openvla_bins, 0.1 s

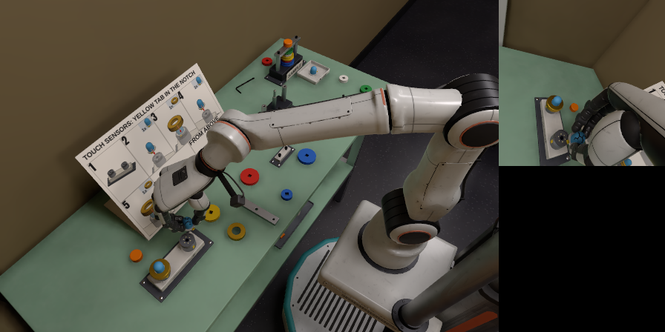R -153 134 857, 2 59 81, -98 17 -11, 16, tips 21 45 176, 34 82 178, 9 82 178, -14 59 83, -31 58 76. Camera 1749, -2 -59 -81

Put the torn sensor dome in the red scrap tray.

135 115 131 128 134 137 2 128 129 128 128 128 128 128 127 128 128 128 128 128 128 127
